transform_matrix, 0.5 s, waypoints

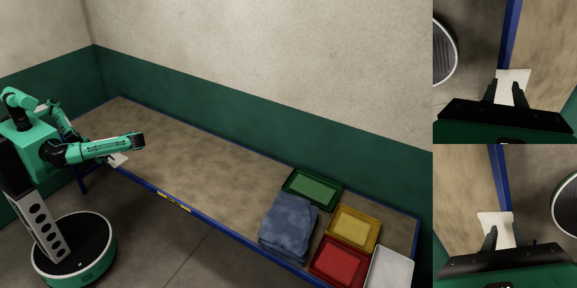R 407 -148 56, 46 0 -89, -89 0 -46, 34. L 406 79 55, 46 0 -89, 89 0 46, 33. Base. Camera -450 -1636 1470, 64 44 -63, 57 -82 0
right matrix: 0.001 -0.888 0.461 0.407 -1.000 0.000 0.001 -0.148 -0.001 -0.461 -0.888 0.056; gripper: 0.034
left matrix: -0.003 0.886 0.463 0.406 1.000 0.005 -0.001 0.079 -0.003 0.463 -0.886 0.055; gripper: 0.033
base: 0.000 0.000 0.000

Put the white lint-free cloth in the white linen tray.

right matrix: 0.000 -0.676 0.737 0.382 -1.000 0.003 0.003 -0.148 -0.004 -0.737 -0.676 0.033; gripper: 0.049
left matrix: -0.003 0.676 0.737 0.382 1.000 0.000 0.005 0.079 0.003 0.737 -0.676 0.032; gripper: 0.048
